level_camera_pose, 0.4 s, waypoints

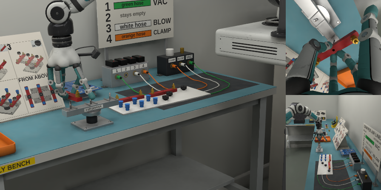R -244 397 1424, 3 100 2, -80 4 -60, 16, tips 0 -18 147, 95 -31 143, 9 12 146, -8 12 146, -95 -31 143. Camera 1399, -1 28 96, 100 3 0
R439599606503600502420504440016t500500500i500500500m500500500r500500500l500500500

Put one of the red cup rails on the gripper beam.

R440604605502600503420504440001t500521486i505499497m498480489r500484492l495499497
